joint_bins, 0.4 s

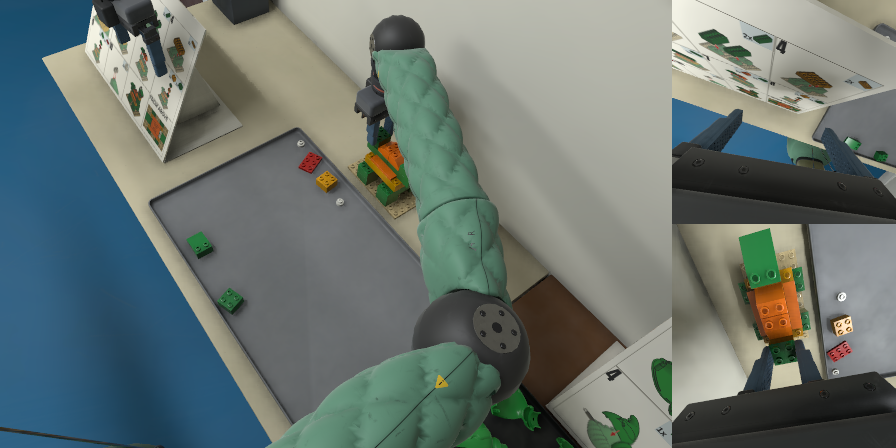R joints 79 9 -83 63 -103 89 -27, 934 97 886, 0 0 -100, -99 15 0, 30. L joints 67 73 -63 114 85 -97 40, 670 466 997, 0 0 -100, 0 -100 0, 110. Torso joints 665. Camera 383 -284 1594, 41 35 -84, 71 -70 5

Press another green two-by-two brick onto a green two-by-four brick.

127 127 127 126 128 127 127 48 128 128 128 127 128 128 128 255 128
